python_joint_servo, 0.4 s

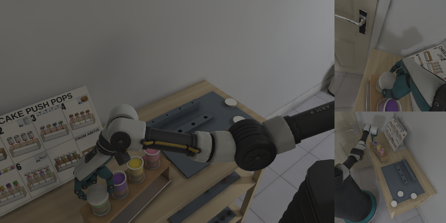R joints 58 -13 46 11 -73 -12, 685 -32 188, -9 15 -98, 91 41 -2, 34, tips 15 12 125, 15 77 125, 7 45 63, -10 42 57, -22 42 51. Torso joints 459. Base. Camera 453 327 803, 9 -76 -65, -99 -12 1
arm.servo_j([1.021, -0.221, 0.808, 0.186, -1.266, -0.210])
arm.gripper.move(0.034)
arm.move_thumb(0.015, 0.012, 0.125)
arm.move_index(0.015, 0.077, 0.125)
arm.move_middle(0.007, 0.045, 0.063)
arm.move_ring(-0.010, 0.042, 0.057)
arm.move_little(-0.022, 0.042, 0.051)
torso.move(0.459)
base.move(0.000, 0.000, 0.000)

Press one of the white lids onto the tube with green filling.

arm.servo_j([1.030, -0.219, 0.785, 0.189, -1.252, -0.212])
arm.gripper.move(0.019)
arm.move_thumb(0.017, 0.042, 0.119)
arm.move_index(0.019, 0.048, 0.117)
arm.move_ring(-0.010, 0.042, 0.056)
